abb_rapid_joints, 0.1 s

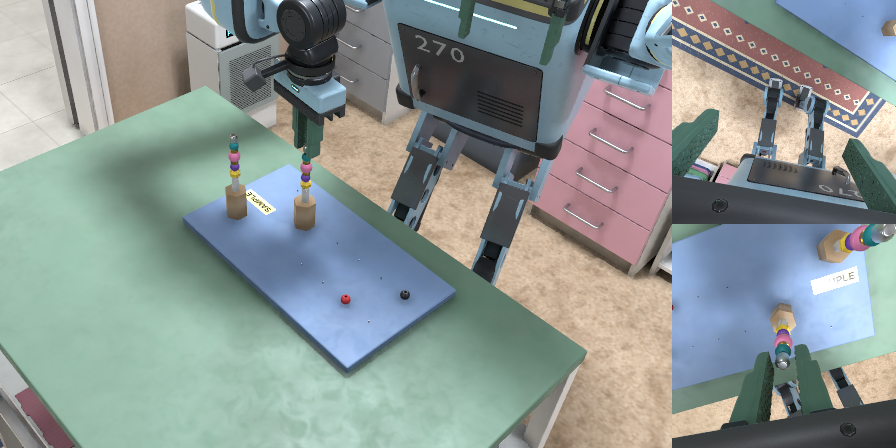R joints 125 34 -88 115 -82 93 -79, 434 -115 176, 0 0 -100, -35 -94 0, 20. L joints 148 31 -71 125 131 -101 102, 281 104 354, 0 0 -100, 0 -100 0, 110. Torso joints 395. Base. Camera 1219 368 854, -65 -35 -67, -52 85 6
T_ROB_R: MoveAbsJ [125.0,34.0,-88.2,114.5,-82.0,92.7,-78.6], vmax, fine, tool0;
T_ROB_R: g_MoveTo 20.4;
T_ROB_L: MoveAbsJ [147.7,31.3,-71.2,124.7,131.4,-100.8,102.0], vmax, fine, tool0;
T_ROB_L: g_MoveTo 110.0;
Set_torso [395.5];
Set_base [0.0,0.0,0.0];

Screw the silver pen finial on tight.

T_ROB_R: MoveAbsJ [124.4,33.9,-87.1,114.5,-82.2,93.7,-104.9], vmax, fine, tool0;
T_ROB_L: MoveAbsJ [147.9,31.2,-71.0,124.5,131.5,-101.0,102.0], vmax, fine, tool0;
Set_torso [394.2];
Set_base [0.0,-0.1,0.0];
